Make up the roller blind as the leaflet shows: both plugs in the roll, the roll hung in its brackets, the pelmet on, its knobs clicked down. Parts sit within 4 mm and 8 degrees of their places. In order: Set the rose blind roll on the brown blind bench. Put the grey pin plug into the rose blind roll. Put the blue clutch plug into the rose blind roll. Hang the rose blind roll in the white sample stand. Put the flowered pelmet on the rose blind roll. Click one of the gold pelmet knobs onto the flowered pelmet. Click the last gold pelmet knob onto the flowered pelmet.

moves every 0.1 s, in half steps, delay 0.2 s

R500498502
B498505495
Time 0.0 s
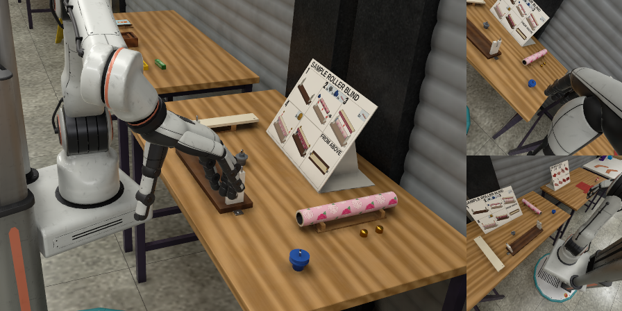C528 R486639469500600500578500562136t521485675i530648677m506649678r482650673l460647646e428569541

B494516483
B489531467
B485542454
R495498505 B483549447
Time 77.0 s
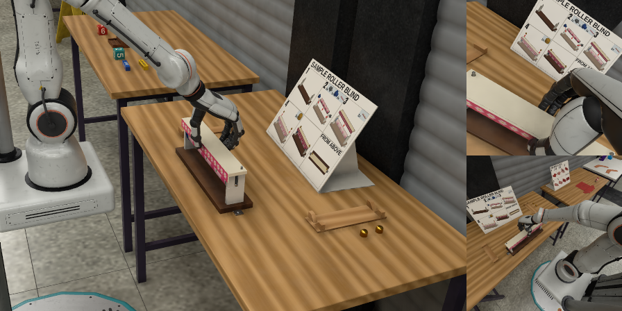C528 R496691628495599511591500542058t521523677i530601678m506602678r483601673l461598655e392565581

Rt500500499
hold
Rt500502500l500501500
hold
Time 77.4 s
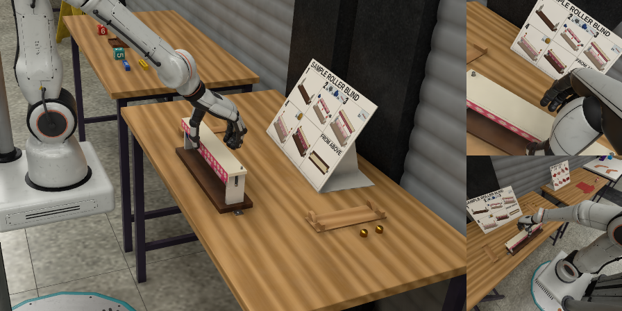C528 R496691628495599511591500542076t521517676i530615678m506615678r482616672l461618655e392565581

hold
R500490500
R500478500
R511466496500504502500
R528458486499508504500
R554460473497512505500
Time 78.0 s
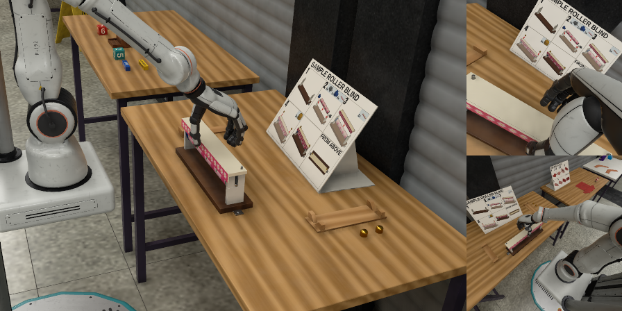C528 R496688628495599511591500542076t521518677i530615678m506615678r482616672l461619655e390565580

R575472458497516505500
R586484450497518505500
R587488446495520505500
R587494444493522505500
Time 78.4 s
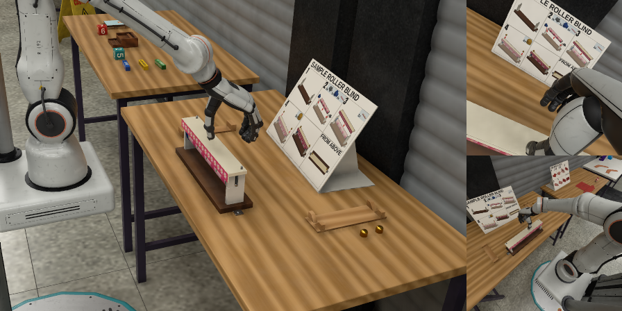C528 R509681622492599510595504532076t521518677i530615678m506615678r482616672l461619655e394565581

R585502444495522505500
R585510444495522505500
R586514442493524504500
R586520440493524504500
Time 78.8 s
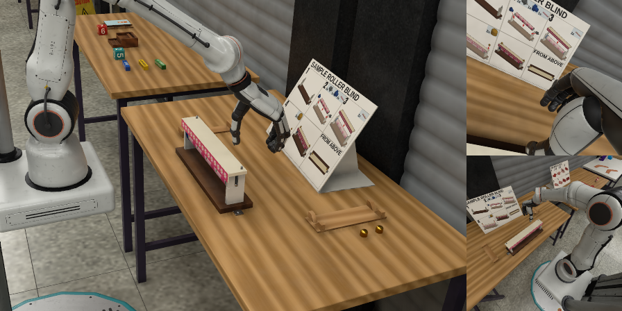C528 R525680611488599509598510519076t521518677i530615678m506615678r482616672l461619655e410566583

R578526443492522502500
R569530447492522502500
R553526461494518499500
R532516475496512499500
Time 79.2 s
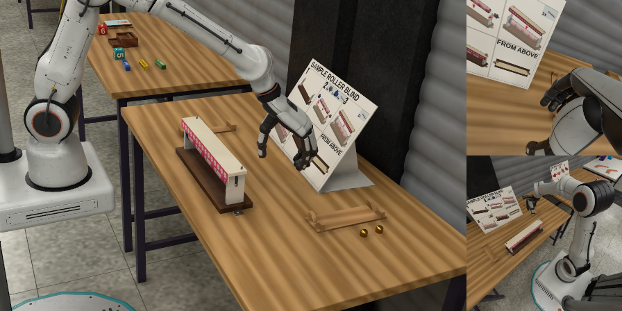C528 R545685597484599507599516499076t521518677i530615678m506615678r482616672l461619655e427571583

R512506489
hold
hold
hold
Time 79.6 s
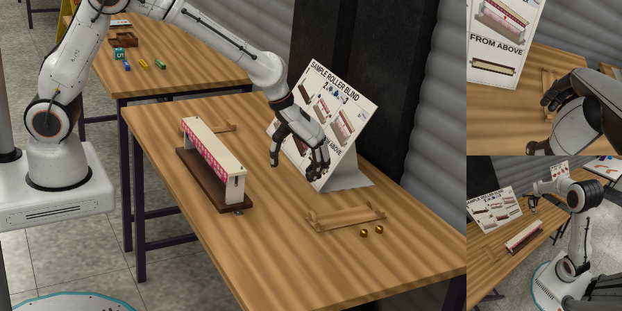C528 R551688592484598507598517491076t521518677i530615678m506615678r482616672l461619655e435575583

hold
Rt500499500i500502500m500499500
Rt500492501i498510501m500486496r500491498l501498500
Rt500480501i496517501m501459471r501463483l504475497
Rt500475500i493526499m503451443r502447455l508447478
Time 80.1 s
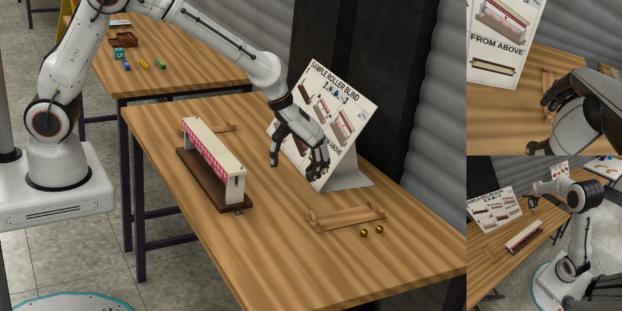C528 R551689593485599506598516491076t521518677i530615678m506615678r482616672l461619655e435575583

Rt501481499i494523497m503467439r503454437l508441444
Rt500486497m502489466r502479449l504468439
Rm500497489l501493458
Rm500500494r501500492l500501484
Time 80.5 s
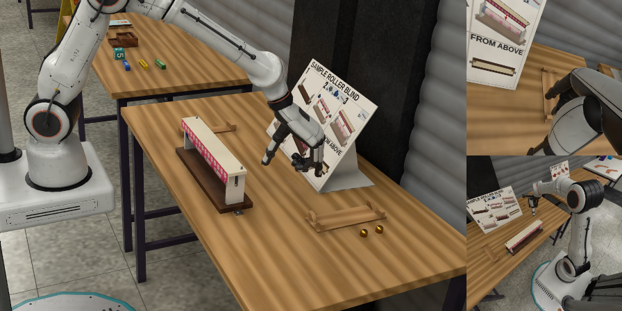C528 R551688593485599506598516491090t521492677i523644678m508563621r485561626l469562629e435575583

Rr500501493l501500494
Rr500502494
Rt500503501i500496501r500501495
R510502490500504498500t500511502i499488502r500500498
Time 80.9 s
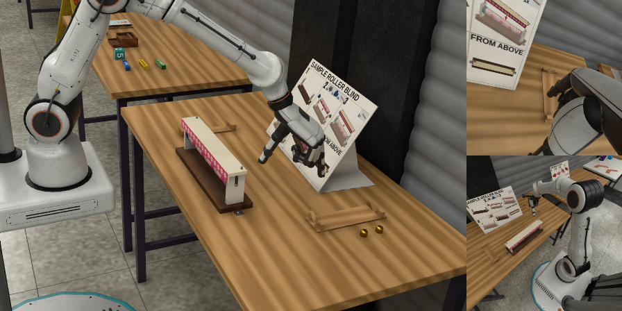C528 R551689593485599506598516491099t521485675i522648676m509561606r486556598l470555586e435575583

R530508478498510498500t500516501i499483501
R554514463498516498500t500513500i500486500
R571516455496522499500t500510500i500489500
R576518452495526497500t500511500i500489500
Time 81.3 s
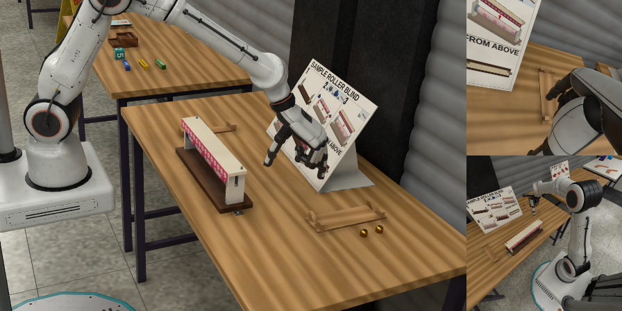C528 R554689590485599506598515488082t521495677i521635678m509562605r486557594l470555585e437576583

R578520452493526493500t500514500i500487500
R580524449493526493500t500511500i500488500
R582530449492526491500t500510500i500488500
R582528449492526489500t500510500i500488500
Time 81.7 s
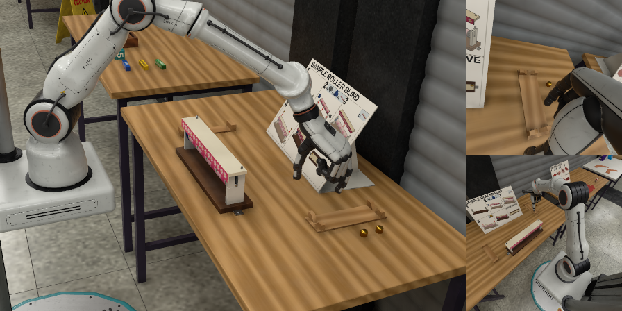C528 R571694580487599506595514470058t521511677i521619678m509562605r486557594l470555585e451585582

R578518450491526487500t500510500i500488500
R572516451491526485500t500510500i500488500
R560520455493522485500t500510500i500490500
R541524469494514489500t500510500i500495500
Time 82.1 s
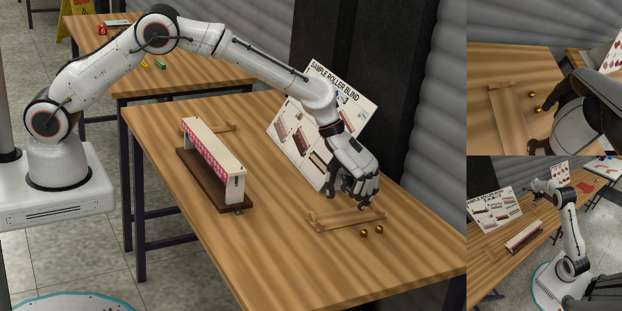C528 R588700569493600503587508452038t521524677i521604678m509561605r486557594l470555585e464598580

R521526484496508493500t500501500
R507520496t501505499i501492499m500500498r500500498l500501499
Rt500502500i500498500m500501500r500501500l500501500
Rt500504500r500500501
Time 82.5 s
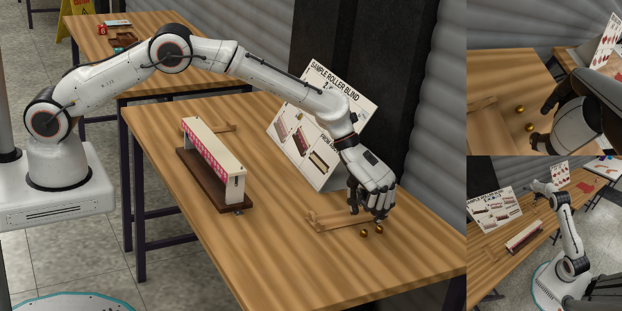C528 R598705562499600501581501442023t521534677i522596678m509561605r486557594l470555585e471607579

Rt500501500i499500500r500500501l500500501
Rt500507498i500492498m500500498r500500498l501500498
Rt500502500i499500500m500500501r500500499l501499500
hold
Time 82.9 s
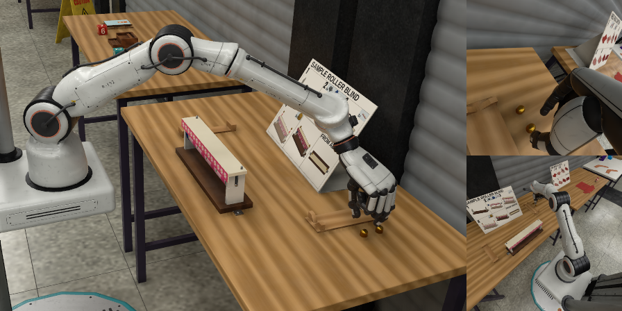C528 R599706562500600500581500442020t522537677i522594678m509562605r486557594l470556585e471608580

R496498501r500500501
hold
Ri500501500
hold
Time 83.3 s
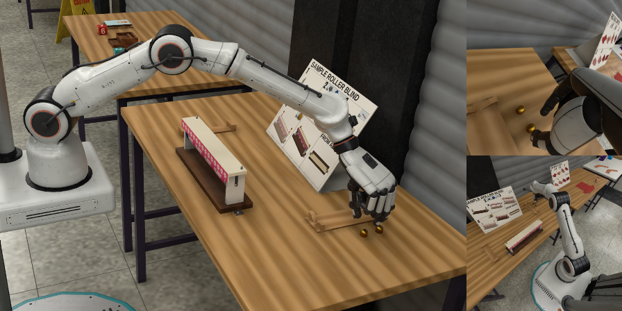C528 R599707562500600500581500442017t521539676i521593678m509562606r486557593l470555584e471607580

hold
R498512500
R500528500
R500534498498500500500
R500528498
R498524500
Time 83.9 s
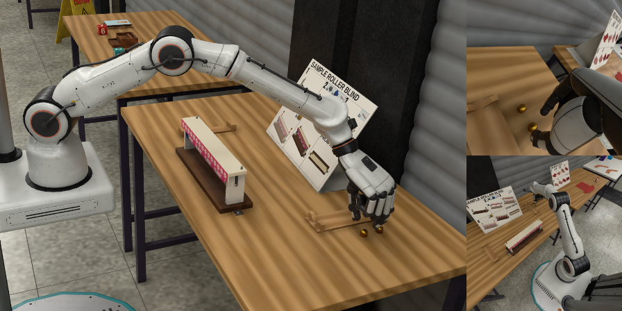C528 R599710562500600500581500442018t521539677i521594678m509562606r486557594l470555584e472609580

R496522501
R496512501
hold
R498498500
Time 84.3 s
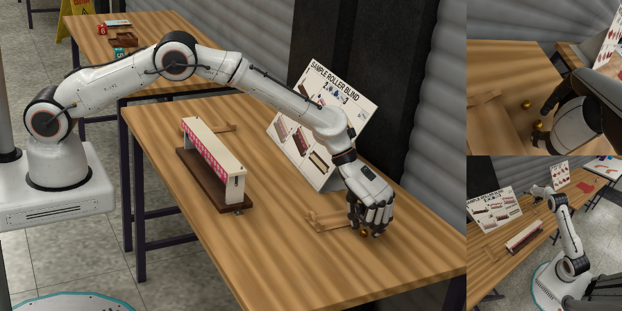C528 R599716562500600499581500442018t521539677i521594678m509562606r486557594l470555584e473611580

hold
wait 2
Rt500505500i500495500
hold
Rt500505500i500494500
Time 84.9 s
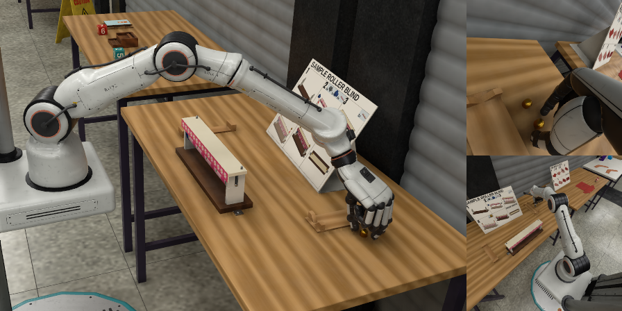C528 R599716562500600499581500442018t521539677i521594678m509562606r486557594l470555584e473612580

Rt500504500i501494500
Rt500504500i501494500
Rt500504500i501494500
Rt499504500i500494500
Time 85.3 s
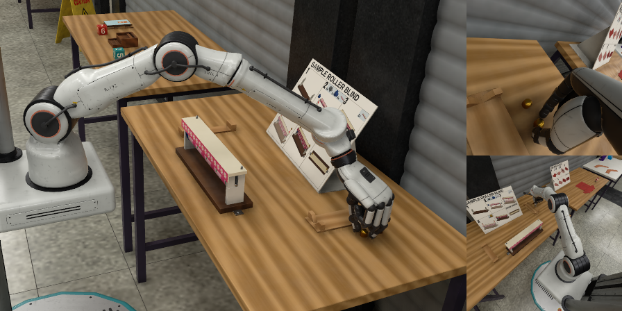C528 R599716562500600499581500442009t522545677i522588678m509562606r486557594l470555584e473612580

Rt500502499i500496498m500500499
Rt501506498i501493497m500500496r500501496l500501497
Rt501509497i501492497m500499495r500500496l501500496
Rm500500495r500500496l501501496
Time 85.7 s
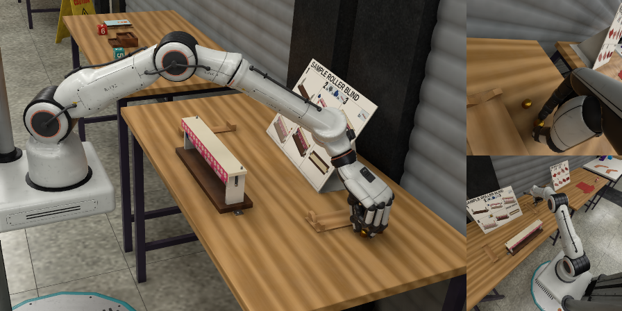C528 R599716562500600499581499442005t521546677i522584679m509562606r486557594l470555584e473612580

Ri501492498m500500495r500500496l501501496
Rm500500496r500500496
Rm500500496r500501496l500501497
Rm500500496r500501496l500501497
